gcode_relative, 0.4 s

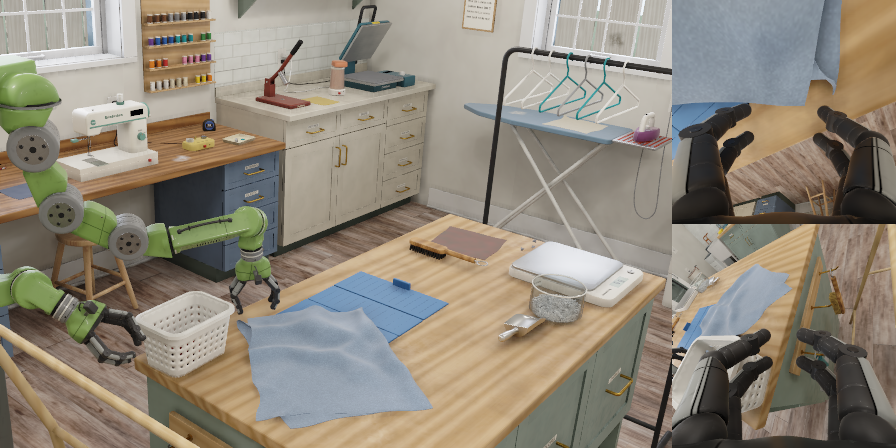R 444 181 1036, 66 53 -53, 28 -83 -48, 28, tips 19 -22 146, 18 22 147, -18 22 147, -18 -22 147. L 352 651 938, -2 12 -99, -59 -81 -9, 73, tips 18 45 147, 18 -45 147, -18 -45 147, -18 45 147. Camera 1706 -711 1924, -58 73 -36, 77 64 5

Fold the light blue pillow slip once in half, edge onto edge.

T1 G91 G1 X0.0 Y0.0 Z0.0 A0.0 B0.0 C0.0 S28.3
T2 G91 G1 X19.2 Y4.7 Z-5.1 A-2.6 B2.7 C-4.0 S54.6
T2 M100 (thumb) 0.0 -5.3 -0.5
T2 M100 (index) 0.0 5.8 -0.5
T2 M100 (middle) 0.0 5.8 -0.5
T2 M100 (ring) 0.0 -5.8 -0.5
